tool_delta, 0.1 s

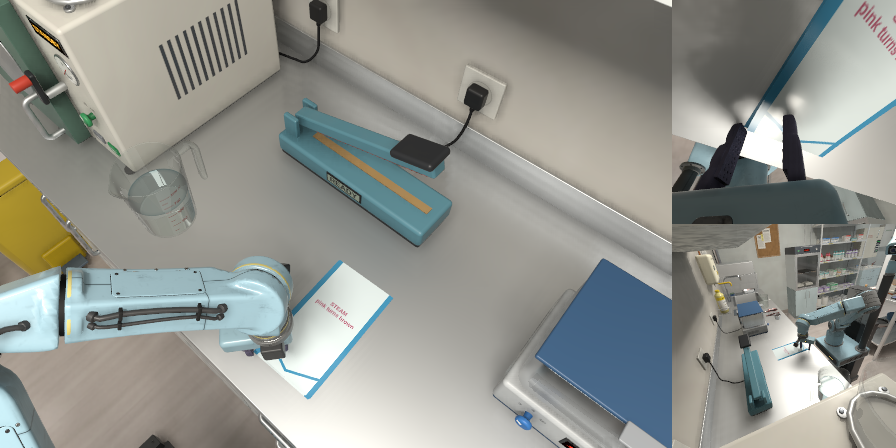R -100 783 275, 5 100 1, 99 -5 12, 44. Base. Camera 799, -1 84 54, 100 1 0

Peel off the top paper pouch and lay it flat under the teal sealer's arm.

R500503501500500500500 B500500500
